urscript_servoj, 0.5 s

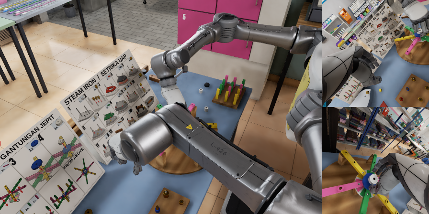R joints 94 14 -73 80 125 -70 -61, 497 210 121, 0 0 -100, -76 65 0, 45, tips 14 20 134, 26 81 135, 7 81 136, -11 43 71. L joints 108 120 -101 119 110 -55 -6, 484 533 244, 0 0 -100, -92 40 0, 32, tips 15 -27 134, 25 -75 135, 7 -75 135, -11 -44 71. Torso joints 626. Base. Camera 204 849 804, 38 -65 -66, -87 -48 -2
servoj([1.6456, 0.2438, -1.2690, 1.4036, 2.1789, -1.2215, -1.0595]) # right
rq_move(144) # right
set_thumb([0.014, 0.020, 0.134]) # right
set_index([0.026, 0.081, 0.135]) # right
set_middle([0.007, 0.081, 0.136]) # right
set_ring([-0.011, 0.043, 0.071]) # right
servoj([1.8818, 2.0874, -1.7629, 2.0774, 1.9169, -0.9615, -0.1114]) # left
rq_move(176) # left
set_thumb([0.015, -0.027, 0.134]) # left
set_index([0.025, -0.075, 0.135]) # left
set_middle([0.007, -0.075, 0.135]) # left
set_ring([-0.011, -0.044, 0.071]) # left
set_torso([0.626])
set_base([0.000, 0.000, 0.0000])

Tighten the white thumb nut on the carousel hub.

servoj([1.6479, 0.2420, -1.2715, 1.4014, 2.1767, -1.2225, -1.0549]) # right
rq_move(170) # right
set_thumb([0.015, 0.025, 0.134]) # right
set_index([0.026, 0.074, 0.136]) # right
set_middle([0.007, 0.074, 0.136]) # right
servoj([1.8818, 2.0874, -1.7634, 2.0764, 1.9179, -0.9615, -0.1127]) # left
set_thumb([0.014, -0.026, 0.134]) # left
set_index([0.025, -0.074, 0.135]) # left
set_middle([0.007, -0.076, 0.135]) # left
